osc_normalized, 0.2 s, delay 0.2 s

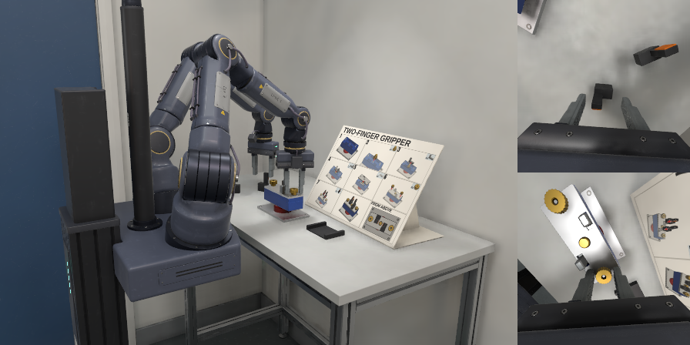R 437 1 943, 0 0 -100, 91 -41 0, 32. L 507 308 921, 0 0 -100, -46 89 0, 59. Base. Camera -314 -1079 1326, 49 84 -24, 87 -50 0

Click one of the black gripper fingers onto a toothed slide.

[0.003, 0.002, 0.001, 0.004, 0.014, 0.709, 0.42, -0.004, -0.001, -0.085, 0.000, 0.000, 0.000, -0.08, 0.000, 0.000, 0.000]
